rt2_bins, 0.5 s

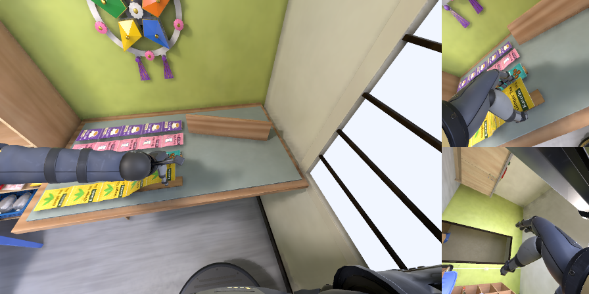R -10 202 -26, 7 100 0, -94 7 33, 96, tips 15 -12 123, 21 106 124, 4 106 125, -13 107 122, -28 104 102. L 488 154 86, 1 -4 -100, -100 -4 -1, 77, tips 16 -3 124, 21 -94 125, 4 -94 125, -13 -95 121, -27 -87 110. Base. Head -7 48. Camera 129 -10 603, 66 -8 -74, -12 -99 0

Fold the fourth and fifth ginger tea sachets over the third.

0 128 128 128 128 128 128 0 128 128 128 128 128 128 128 128 128 128 128 128 128 128 128 125 199 169 128 128 128 90 128 128 128 128 128 128 128 128 128 128 128 128 128 128 128 128 128 128 128 128
